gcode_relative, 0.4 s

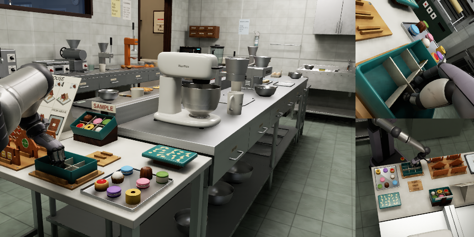R 547 -108 23, 0 -4 -100, -36 -93 4, 4, tips 13 32 105, 17 49 105, 3 48 105, -11 47 101. Base. Camera -407 -485 441, 97 -2 -25, -1 -100 4

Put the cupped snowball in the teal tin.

G91 G1 X0.0 Y0.0 Z0.0 A0.0 B0.0 C0.0 S17.9
M100 (thumb) 0.0 -5.8 -0.1
M100 (index) 0.0 3.0 0.9
M100 (middle) 0.0 3.7 -0.1
M100 (ring) 0.0 5.8 1.0
